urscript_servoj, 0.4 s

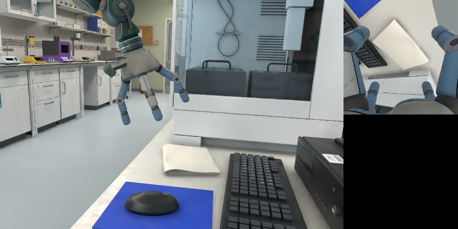R joints 58 -60 20 103 13 37 -71, 617 -190 926, 34 -17 -93, 45 89 0, 148, tips 0 -83 157, 83 0 158, 0 83 158, -84 0 158. Torso joints 546. Camera 235 -830 1065, 55 81 -20, 83 -56 4
servoj([1.0138, -1.0425, 0.3463, 1.7953, 0.2233, 0.6455, -1.2359])
rq_move(20)
set_thumb([0.000, -0.083, 0.157])
set_index([0.083, 0.000, 0.158])
set_middle([0.000, 0.083, 0.158])
set_ring([-0.084, 0.000, 0.158])
set_torso([0.546])

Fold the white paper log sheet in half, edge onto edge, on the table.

halt
